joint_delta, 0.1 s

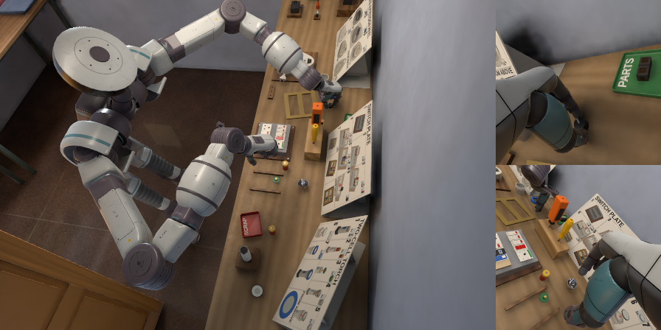R joints 119 49 -83 125 69 -69 47, 639 -50 254, 0 0 -100, 84 54 0, 41, tips 21 16 153, 21 101 155, 9 54 93. L joints 122 50 -118 83 55 -58 89, 872 442 21, 0 0 -100, -78 -63 0, 10, tips 21 -37 153, 23 -80 156, 9 -54 93. Torso joints 432. Base. Camera 845 -699 1335, -21 48 -85, 97 19 -13

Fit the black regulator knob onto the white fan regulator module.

R500500500500500500500501t500500500i500501500m500500499 L500499500500502500499490t502480494i503522493m500501496 B500500500
